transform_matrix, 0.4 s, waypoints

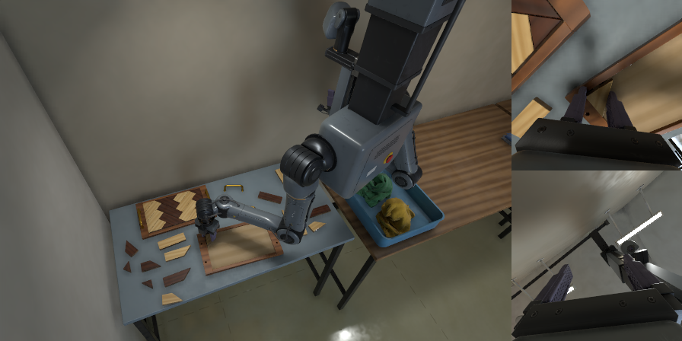R 267 -229 557, 17 13 98, -8 99 -12, 94. L 318 438 30, 0 0 -100, -93 -37 0, 38. Camera -336 798 1305, 48 -46 -75, -66 -75 4
right matrix: 0.983 -0.081 0.167 0.267 0.059 0.989 0.135 -0.229 -0.177 -0.122 0.977 0.557; gripper: 0.094
left matrix: 0.368 -0.930 -0.001 0.318 -0.930 -0.368 0.000 0.438 -0.001 0.001 -1.000 0.030; gripper: 0.038

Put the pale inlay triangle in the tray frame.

left matrix: 0.368 -0.930 -0.001 0.319 -0.930 -0.368 0.000 0.439 -0.001 0.001 -1.000 0.030; gripper: 0.035
